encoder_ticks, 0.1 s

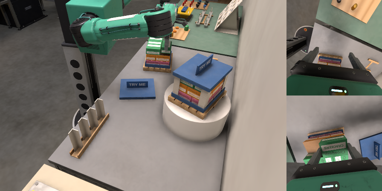R joints 107 15 -101 110 -75 79 -92, 455 31 166, -1 0 -100, 6 -100 0, 84. L joints 98 71 -86 135 100 -96 -22, 398 298 185, 0 -1 -100, 100 5 0, 103. Torso joints 590. Base. Camera 557 -1145 778, -15 74 -66, 98 21 0
3271,2219,900,3297,1190,2944,1007,84,3158,2853,1072,3582,3184,956,1796,103,590,0,0,2048

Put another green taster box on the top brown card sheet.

3262,2219,892,3305,1175,2935,1015,77,3159,2853,1072,3582,3184,956,1796,103,590,0,0,2048
